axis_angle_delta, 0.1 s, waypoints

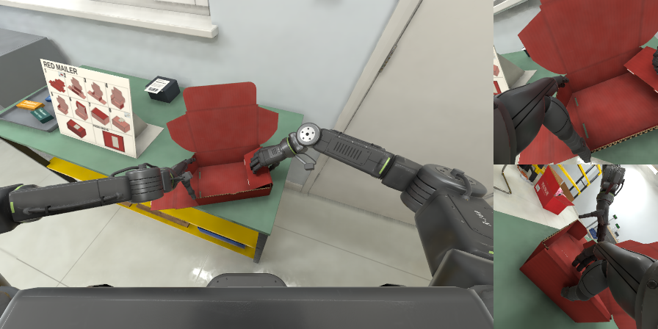R 484 -54 829, 10 23 -97, -24 95 20, 41, tips 13 11 105, 18 66 105, 3 65 106, -11 60 102, -23 61 92. L 429 164 852, 5 -40 -91, -97 -25 6, 81, tips 0 18 99, 22 -115 87, 4 -120 94, -14 -117 86, -31 -102 73. Base. Head 0 54. Camera 126 0 1365, 58 0 -81, 0 -100 0

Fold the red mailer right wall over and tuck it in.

right position: 0.0 -0.1 -0.1; gripper: 3.8; thumb: 0.0 0.3 0.0; index: 0.0 -0.1 0.0; middle: 0.0 0.0 -0.1; ring: 0.0 0.0 0.0; little: 0.0 0.0 0.0
left position: 1.5 1.6 0.2; rotation: 0.59 -0.18 0.79 2.5; thumb: -0.1 0.1 -0.1; index: 0.0 0.0 0.0; middle: 0.0 0.0 0.0; ring: 0.0 0.0 0.0; little: 0.0 0.0 0.0
base: 0.0 0.0 0.0
head: -0.1 0.0
